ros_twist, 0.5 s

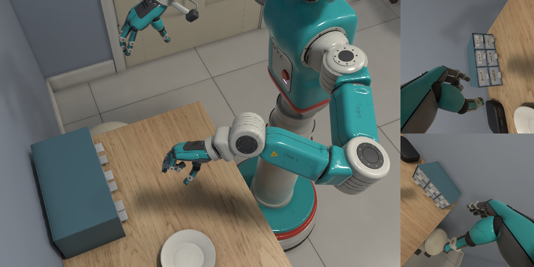R 415 14 297, 0 0 -100, 100 0 0, 63, tips 10 -8 81, 14 69 82, 3 70 83, -8 70 80, -19 69 68. L 442 212 155, 53 22 -82, -64 74 -21, 22, tips 10 -9 82, 10 -54 83, 4 -29 49, -7 -27 44, -14 -26 39. Camera 555 582 842, -23 -52 -82, -92 40 0

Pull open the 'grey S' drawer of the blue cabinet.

right_twist: {linear: {x: 0.000, y: 0.000, z: 0.000}, angular: {x: 0.00, y: 0.00, z: 0.00}}
right_gripper: {position: 0.063}
right_thumb: {thumb_x: 0.000, thumb_y: 0.000, thumb_z: 0.000}
right_index: {index_x: 0.000, index_y: 0.000, index_z: 0.000}
right_middle: {middle_x: 0.000, middle_y: 0.000, middle_z: 0.000}
right_ring: {ring_x: 0.000, ring_y: 0.000, ring_z: 0.000}
right_little: {little_x: 0.000, little_y: 0.000, little_z: 0.000}
left_twist: {linear: {x: 0.068, y: -0.025, z: -0.071}, angular: {x: 0.25, y: -0.26, z: -0.45}}
left_gripper: {position: 0.025}
left_thumb: {thumb_x: 0.000, thumb_y: 0.000, thumb_z: 0.000}
left_index: {index_x: 0.000, index_y: 0.000, index_z: 0.000}
left_middle: {middle_x: 0.000, middle_y: 0.000, middle_z: 0.000}
left_ring: {ring_x: 0.000, ring_y: 0.000, ring_z: 0.000}
left_little: {little_x: 0.000, little_y: 0.000, little_z: 0.000}
